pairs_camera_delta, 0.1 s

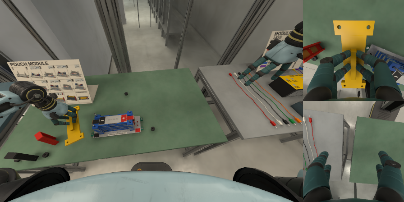R 440 -100 417, 0 58 81, -97 20 -14, 112, tips 19 -66 131, 19 66 131, -19 66 131, -19 -66 131. L -426 96 531, -1 58 82, 88 -38 28, 7, tips 18 12 130, 19 -12 131, -19 -12 131, -19 12 130. Base. Head 0 54. Camera 622, 0 -58 -81

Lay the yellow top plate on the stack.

R: position x=+0 y=+0 z=+0 thumb thumb_x=+0 thumb_y=+0 thumb_z=+0 index index_x=+0 index_y=+0 index_z=+0 middle middle_x=+0 middle_y=+0 middle_z=+0 ring ring_x=+0 ring_y=+0 ring_z=+0 | L: position x=+23 y=-21 z=-28 rotation rx=-0.6 ry=-4.2 rz=-6.8 grip=-7 thumb thumb_x=+0 thumb_y=-19 thumb_z=-10 index index_x=+0 index_y=+29 index_z=-17 middle middle_x=+0 middle_y=+29 middle_z=-17 ring ring_x=+0 ring_y=-29 ring_z=-17 | base forward=+0 left=+0 turn_left=+0.0
